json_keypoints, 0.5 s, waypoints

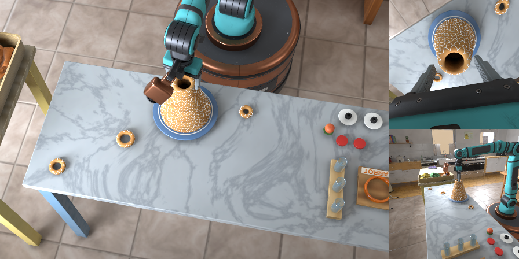R 701 -1 220, 0 0 -100, 7 100 0, 83. Camera 1485 315 1620, -41 -15 -90, -33 95 -1
{"arm": {"points": [700.1, -1.2, 340.3, 697.0, -52.5, 220.4, 704.3, 49.8, 220.3]}}

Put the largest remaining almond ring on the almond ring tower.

{"arm": {"points": [754.0, -52.4, 369.2, 756.2, -104.8, 249.2, 752.3, -0.1, 249.2]}}
